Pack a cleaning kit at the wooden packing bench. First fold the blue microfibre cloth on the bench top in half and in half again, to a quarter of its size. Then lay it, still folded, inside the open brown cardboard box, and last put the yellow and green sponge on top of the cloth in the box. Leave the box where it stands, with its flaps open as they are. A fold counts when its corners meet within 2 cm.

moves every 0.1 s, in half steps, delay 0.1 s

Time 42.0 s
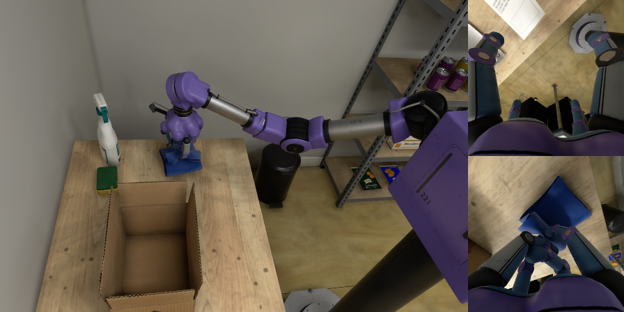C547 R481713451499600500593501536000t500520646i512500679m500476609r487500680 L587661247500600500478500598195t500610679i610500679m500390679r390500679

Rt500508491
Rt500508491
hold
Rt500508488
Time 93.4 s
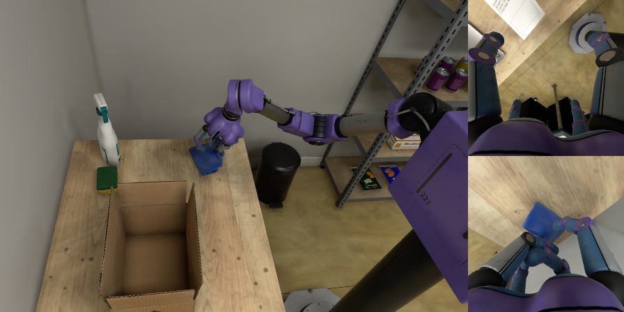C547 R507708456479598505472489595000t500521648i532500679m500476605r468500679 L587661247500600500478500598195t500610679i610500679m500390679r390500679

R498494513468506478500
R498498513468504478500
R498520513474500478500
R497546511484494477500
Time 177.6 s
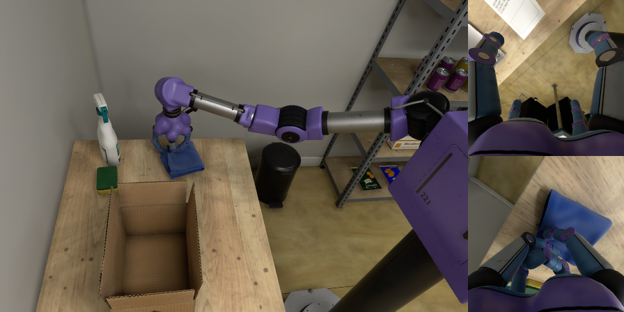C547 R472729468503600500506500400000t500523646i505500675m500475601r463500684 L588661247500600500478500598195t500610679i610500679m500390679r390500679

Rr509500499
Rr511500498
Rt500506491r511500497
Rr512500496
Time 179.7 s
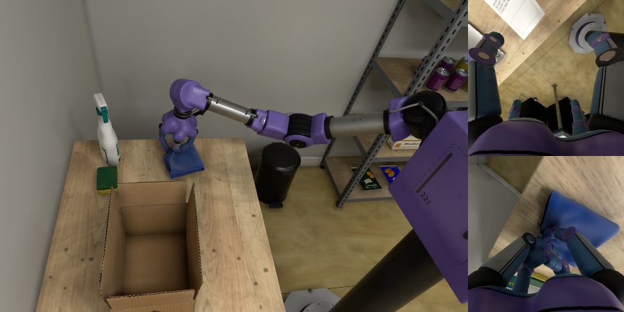C547 R473729468485599500506500400000t500523643i508500676m500476602r484500681 L588661247500600500478500598195t500610679i610500679m500390679r390500679

hold
R500502500t500505494
R500494500t500505494
R500484500t500505495
R500474500
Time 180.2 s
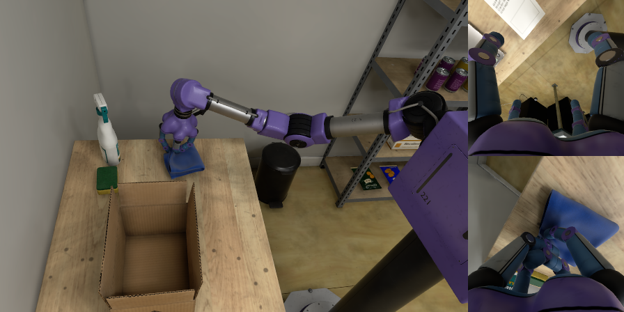C547 R473728468486599499506500400000t500523644i508500676m500475601r484500681 L587661247500600500478500598195t500610679i610500679m500390679r390500679

R501470501t500506491
R503478500t500505491
hold
Rt500505492
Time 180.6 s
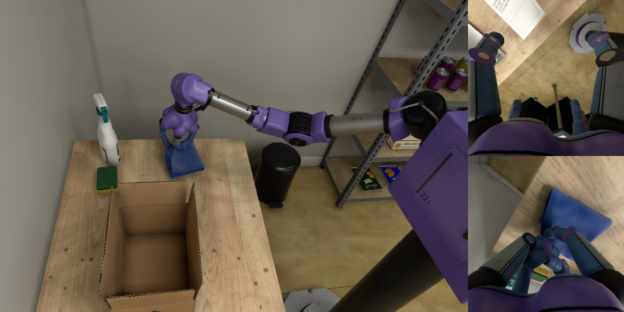C547 R473723468485599499506500400000t500523643i508500677m500476601r485500681 L587661247500600500478500598195t500610679i610500679m500390679r390500679

Rt500505493
R500502500499500501500t500505494
R497514500498500507500
R497526500500500511500t500505495
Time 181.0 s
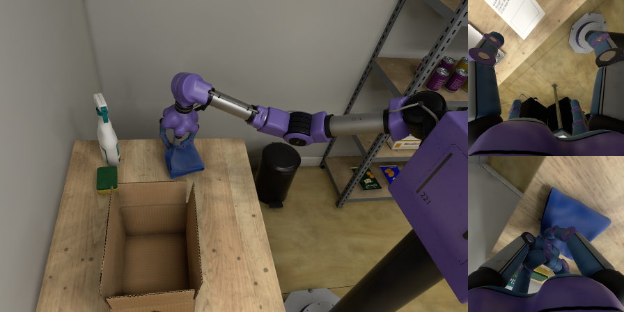C547 R473725468484599499506500400000t500523644i508500677m500475601r485500681 L587661247500600500478500598195t500610679i610500679m500390679r390500679

R499526499501500510500
R500518500t500506491
R500512500t500505491
R499510501
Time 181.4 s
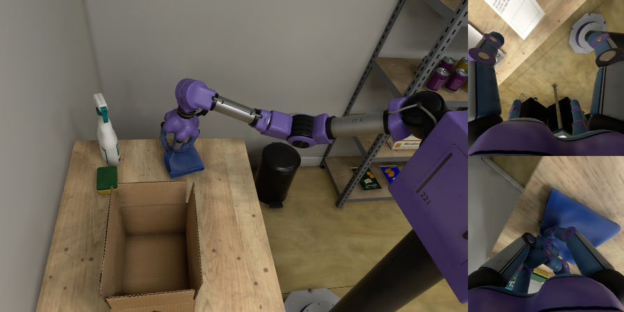C547 R473729468479598499506500400000t500523643i508500677m500476602r485500681 L588661247500600500478500598195t500610679i610500679m500390679r390500679

R500506500t500505492
R500504500t500505493
Rt500505494
hold
Rt500505495r493500501
hold
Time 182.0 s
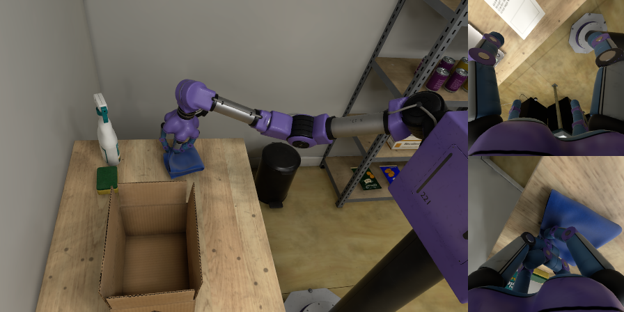C547 R473729468479598499506500400000t500523643i508500677m500475601r484500681 L588661247500600500478500598195t500610679i610500679m500390679r390500679

Rt500506491r493500500
Rt500505491r493500500
Rr493500500
Rt500505492r493500500
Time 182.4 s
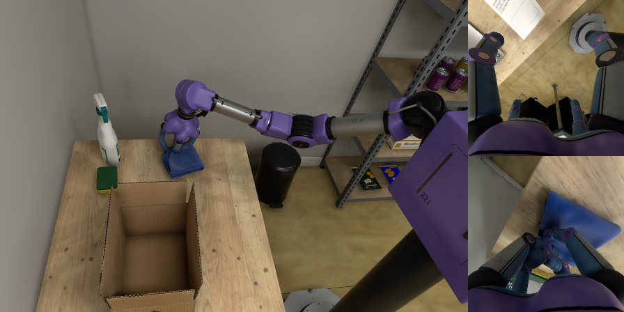C547 R473729468479598499506500400000t500523642i505500675m500476601r475500681 L588661247500600500478500598195t500610679i610500679m500390679r390500679

R500502500t500505493r493500499
Rt500505494r493500500
Rt500505495r496500499
Rr499500498
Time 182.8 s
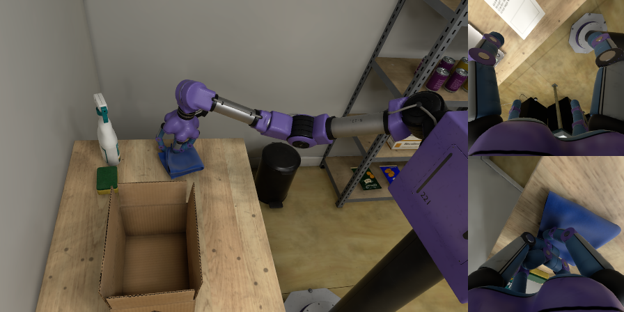C547 R473729468479598499506500400000t500523643i505500675m500475601r467500681 L588661247500600500478500598195t500610679i610500679m500390679r390500679

Rr501500498
Rt500506491
hold
Rr507500500
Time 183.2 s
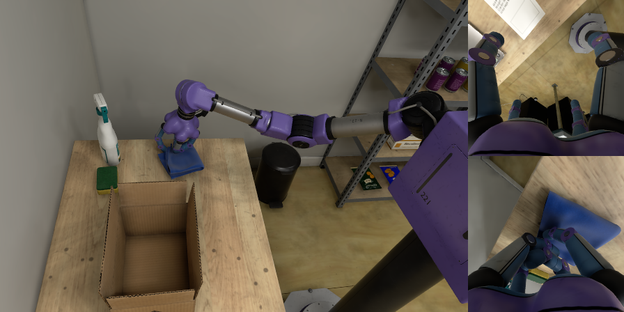C547 R473729468479598499506500400000t500523643i504500675m500476601r468500679 L588661247500600500478500598195t500610679i610500679m500390679r390500679

Rt500505492
Rt500505493r507500501
Rr507500500
Rt500505494r507500500
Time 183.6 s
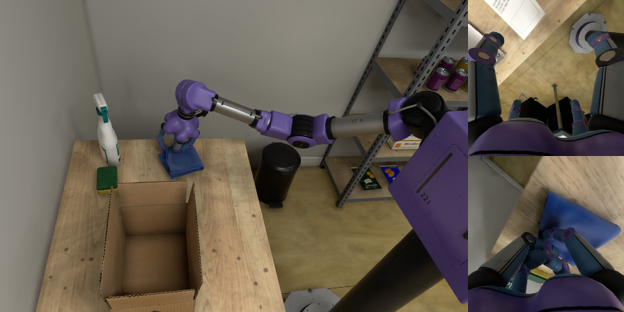C547 R473729468479598499506500400000t500523643i505500675m500475601r475500680 L588661247500600500478500598195t500610679i610500679m500390679r390500679

Rt500505495r507500500
Rr507500500
Rr507500500
Rt500505491r508500499
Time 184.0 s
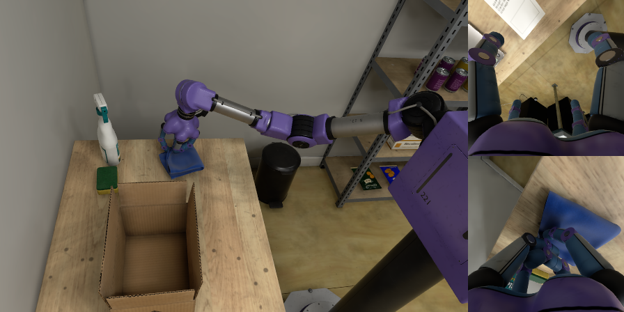C547 R473729468479598499506500400000t500523645i505500675m500476602r481500681 L588661247500600500478500598195t500610679i610500679m500390679r390500679

Rr510500497
Rr510500496
Rt500505492
Rt500505493
Rt500505494
R500494500
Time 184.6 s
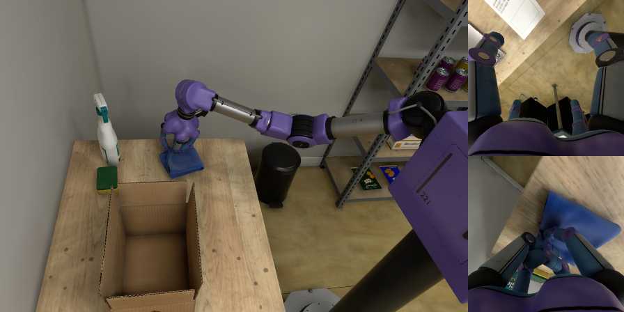C547 R473729468479598499506500400000t500523643i506500676m500475601r484500681 L588661247500600500478500598195t500610679i610500679m500390679r390500679

R501486501t500505495
R501474501
R501468501t500506491
R500476500t500505491
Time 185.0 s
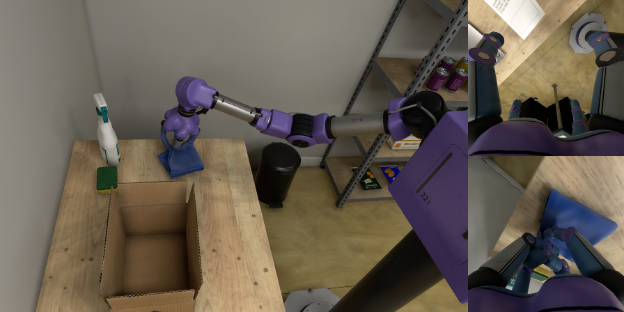C547 R473724468479598499506500400000t500523644i507500676m500476602r484500681 L587661247500600500478500598195t500610679i610500679m500390679r390500679

R500490500
Rt500505492
Rt500505493
R500498500t500505494
R499484499t500505494r508500496
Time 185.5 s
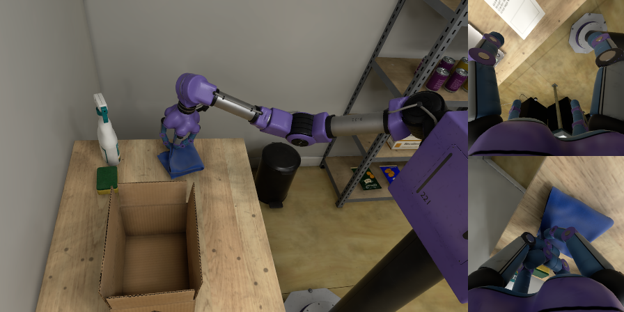C547 R473723468479598499506500400000t500523643i507500676m500475601r484500681 L587661247500600500478500598195t500610679i610500679m500390679r390500679

R497470497t500505495
R497466497500498500500
R499472496500496500500t500506491
R497478497499494499500t500505491
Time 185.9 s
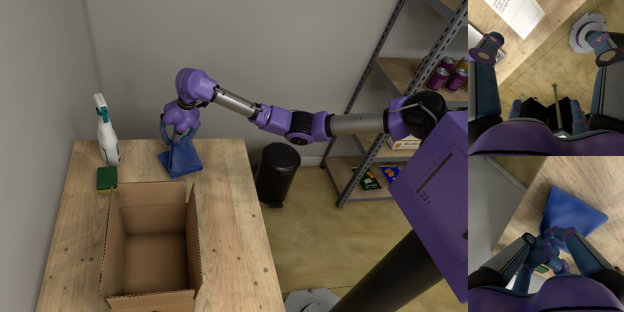C547 R473717468479598499508501400000t500523644i507500676m500476602r485500681 L587661247500600500478500598195t500610679i610500679m500390679r390500679

R496486496
R492500494500496500500t500505492
R490514493500496500500t500505493
R489524491500494500500t500505494
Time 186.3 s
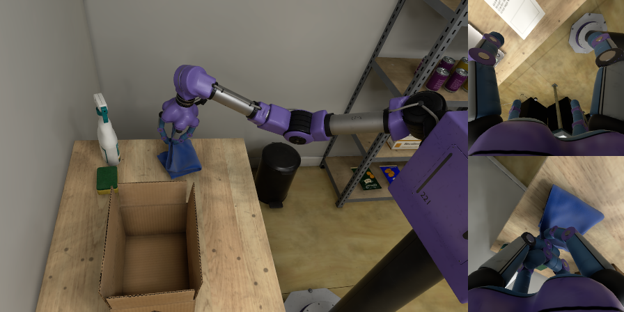C547 R471717466480598498511500401000t500523642i507500676m500475601r485500681 L588661247500600500478500598195t500610679i610500679m500390679r390500679

R489528491
R495520494501498501500t500505495
hold
Rt500506491
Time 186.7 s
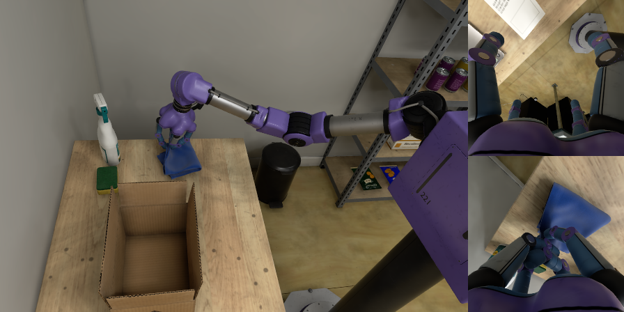C547 R470720465480598498513500401000t500523644i507500676m500476602r485500681 L587661247500600500478500598195t500610679i610500679m500390679r390500679

Rt500505491
hold
Rt500505492
R503510497t500505493
R506518497t500505494
R503524497
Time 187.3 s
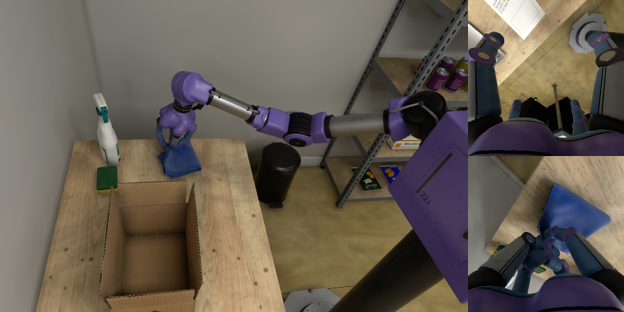C547 R470722465479598498513500401000t500523643i507500676m500475601r485500681 L587661247500600500478500598195t500610679i610500679m500390679r390500679

R497526497t500505495
R496524496
R494520497t500506491
R496512498t500505491
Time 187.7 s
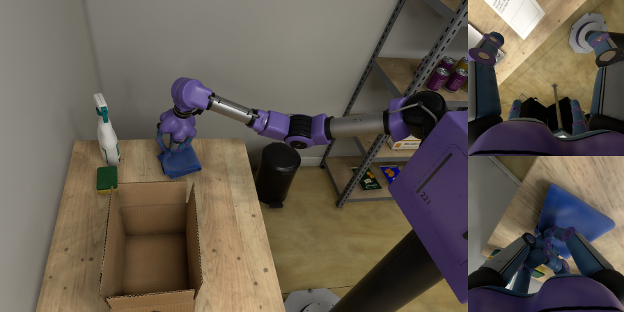C547 R470727464480598498513500401000t500523644i507500676m500476602r485500681 L587661247500600500478500598195t500610679i610500679m500390679r390500679

hold
hold
Rt500505493
Rt500505494r493500501
Rt500505495
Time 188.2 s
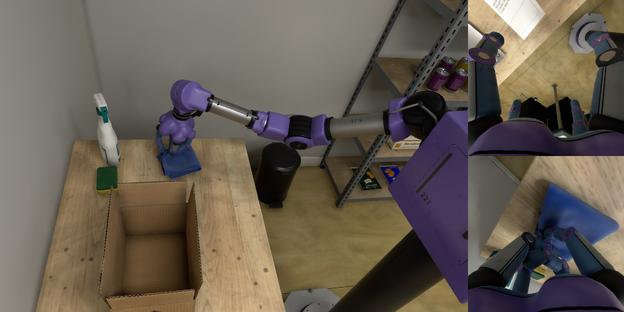C547 R469728464479598498513500401000t500523643i507500676m500475601r484500681 L587661247500600500478500598195t500610679i610500679m500390679r390500679

Rt500505495r493500500
Rr493500500
Rt500506491r493500500
Rt500505491r493500500
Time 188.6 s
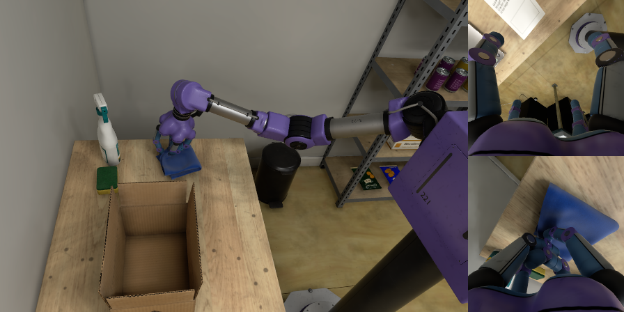C547 R469728464479598498513500401000t500523644i506500676m500476602r475500681 L587661247500600500478500598195t500610679i610500679m500390679r390500679

Rr493500500
Rt500505492r493500499
Rt500505493r493500499
Rt500505494r493500499
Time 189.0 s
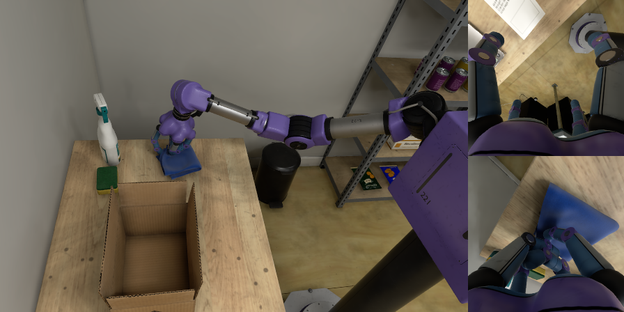C547 R469728464479598498513500401000t500523642i506500676m500475601r467500681 L587661247500600500478500598195t500610679i610500679m500390679r390500679

Rt500505495r493500499
Rr493500499
Rt500505495r493500499
Rt500505495r492500499
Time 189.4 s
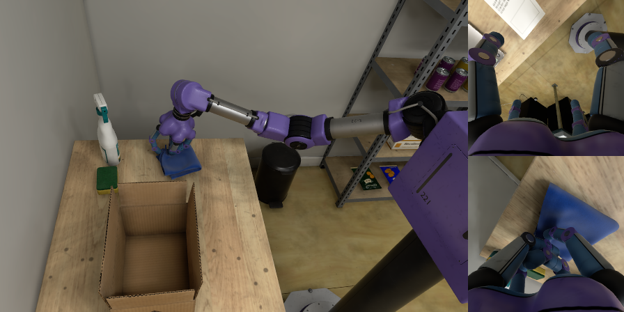C547 R469728464479598498513500401000t500523645i506500676m500475600r459500679 L587661247500600500478500598195t500610679i610500679m500390679r390500679

R494498500
R486496500
R477494496t500506491r498500500
R472492496
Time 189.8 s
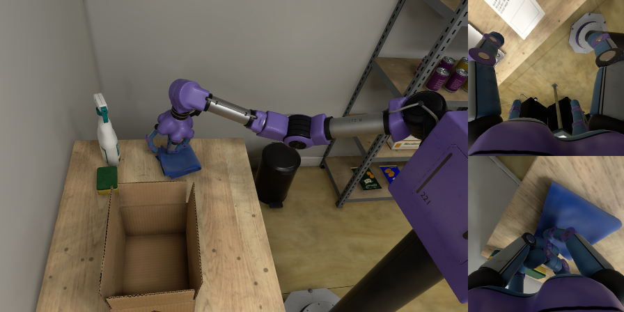C547 R467727464480598497513500401000t500523646i506500676m500476601r453500679 L587661247500600500478500598195t500610679i610500679m500390679r390500679

R470490498
R472486499500500500500
R485472498500504497500t500505493
R499456496500510494500t500505494
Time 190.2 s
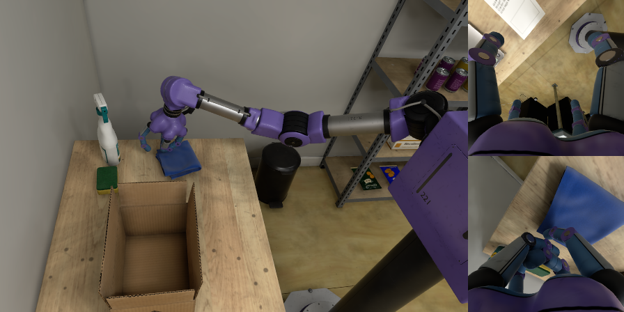C547 R461724464481598497512500401000t500523645i506500676m500475601r453500679 L587661247500600500478500598195t500610679i610500679m500390679r390500679

R514460495502516493500t500505494
R524476494502518490500
R531488493500518489500
R533490494500518489500t500506491
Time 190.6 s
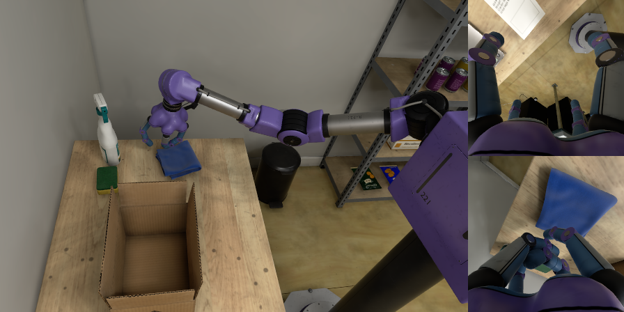C547 R466717462486599500500500400000t500523646i506500676m500476601r453500679 L587661247500600500478500598195t500610679i610500679m500390679r390500679

R530494494499518490500
R527498494499520490500
R527500497498520489500t500505493
R527500497498518489500
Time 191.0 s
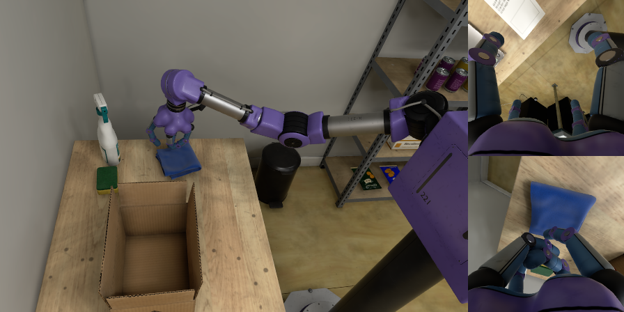C547 R472716461493600501486500401000t500523645i506500676m500475601r453500679 L587661247500600500478500598195t500610679i610500679m500390679r390500679

R517502498500512492500t500505494
R507502499t500505494
Rt500505494
hold
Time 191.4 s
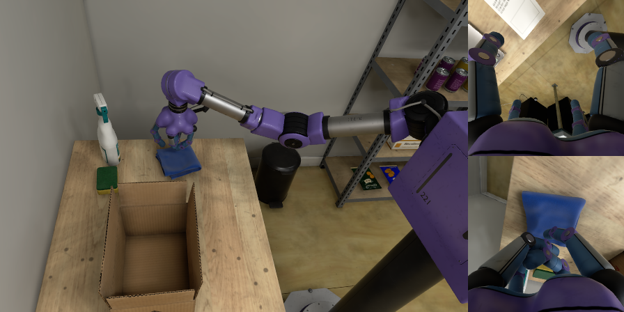C547 R475717461496600501480501402000t500522646i506500676m500476601r453500679 L587661247500600500478500598195t500610679i610500679m500390679r390500679

Rt500506492
R497502494499488496500t500506491
R495506486499472493500
R492508480499464490500t500505492
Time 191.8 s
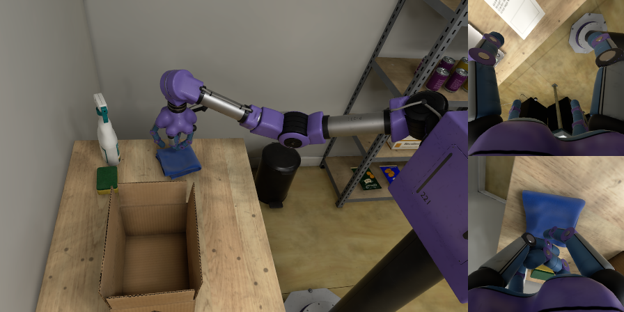C547 R475717460499600500490500401000t500523645i506500676m500475601r453500679 L587661247500600500478500598195t500610679i610500679m500390679r390500679

R491510478499462490500t500505493
R489512480500462489500t500505494
R489514480503462489500t500505495
R491514481502464490500
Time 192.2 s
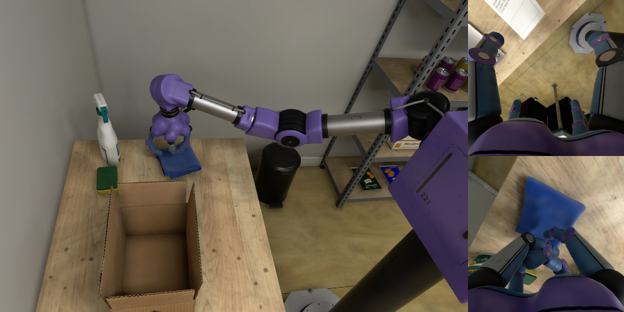C547 R473720455508600501518500402000t500522646i506500676m500475601r453500679 L587661247500600500478500598195t500610679i610500679m500390679r390500679

R492516486503466492500
R493524490504472493500t500506491
R493530493503478494500
R496530496502488496500
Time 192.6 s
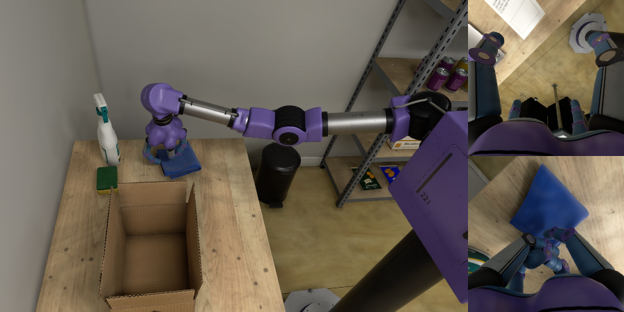C547 R472725453514599505538499408000t500523645i506500676m500476601r453500679 L587661247500600500478500598195t500610679i610500679m500390679r390500679

R497526500
R499520501501500501500t500505493
R499514501t500505494
R500510500t500505494
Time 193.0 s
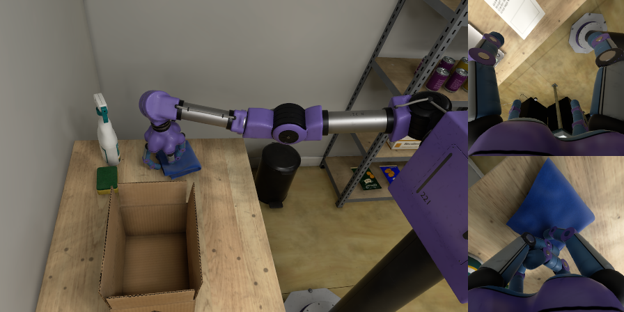C547 R471729453514599506540500408000t500523646i505500676m500475601r453500679 L587661247500600500478500598195t500610679i610500679m500390679r390500679

hold
hold
Rt500506491
Rr507500500
Rr508500500
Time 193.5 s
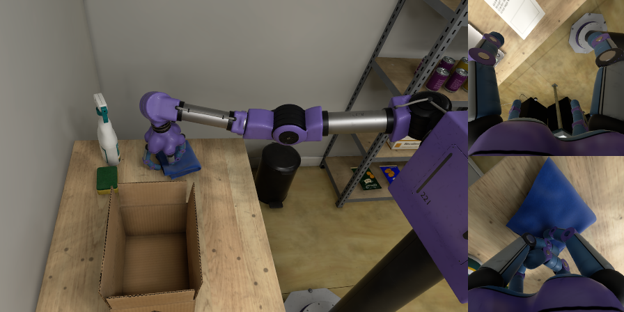C547 R471729453514599506540500408000t500523645i505500675m500476601r453500679 L588661247500600500478500598195t500610679i610500679m500390679r390500679

Rr509500500
Rt500505493r504500500
Rt500505494r501500500
Rt500505494r499500500
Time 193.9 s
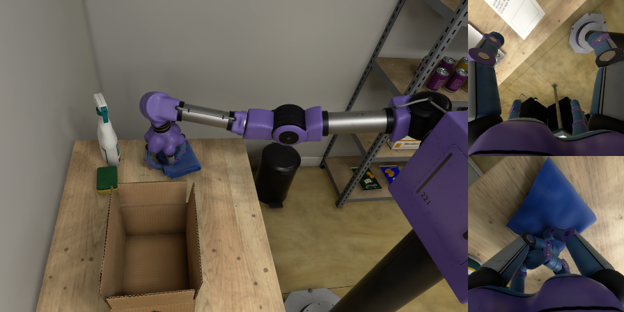C547 R471730453514599506540500408000t500523646i505500675m500475601r461500679 L588661247500600500478500598195t500610679i610500679m500390679r390500679

Rt500505494
hold
Rt500506491
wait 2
R500502500497500508500t500505493
R501502501492500515500
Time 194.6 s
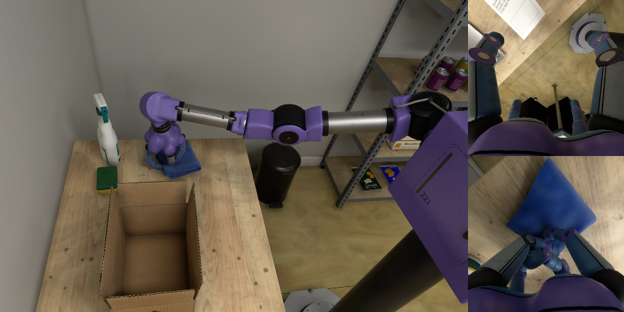C547 R471729453513599506540500408000t500523645i505500675m500475601r460500679 L588661247500600500478500598195t500610679i610500679m500390679r390500679

R504502504491500519500t500505494
R503500503489500521500t500505494
R504502502489500521500t500505494
R504502502489500521500
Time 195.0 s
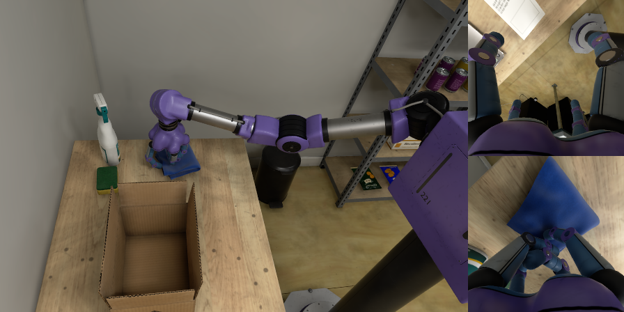C547 R471729453499600500540500408000t500522646i505500675m500475600r460500679 L587661247500600500478500598195t500610679i610500679m500390679r390500679

R504502502491500519500
R503500500492500518500t500506492
R501502501494500511500t500506491
R500502500
